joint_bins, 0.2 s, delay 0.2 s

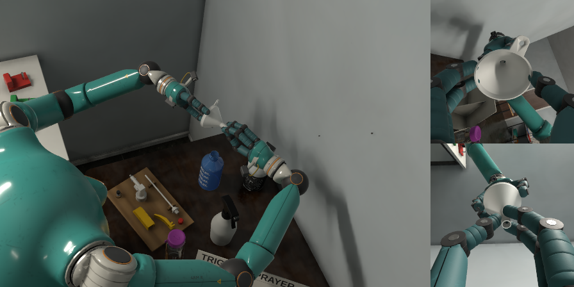R joints 69 41 -27 68 142 -77 -78, 554 -53 1077, -18 98 2, -3 -2 100, 0, tips 0 -9 145, 12 9 147, -12 8 147. L joints 52 35 -13 98 -68 51 -78, 540 19 1077, 19 -98 5, -42 -4 91, 64, tips 0 43 146, 12 -38 147, -12 -38 147. Torso joints 445. Base. Camera -138 -643 2300, 42 39 -82, 78 -62 11

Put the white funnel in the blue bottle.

128 128 128 128 128 128 128 0 128 128 128 128 128 128 128 128 128 128 127 128 128 128 128 127 91 128 121 127 128 134 126 128 134 126 128 128 128 128
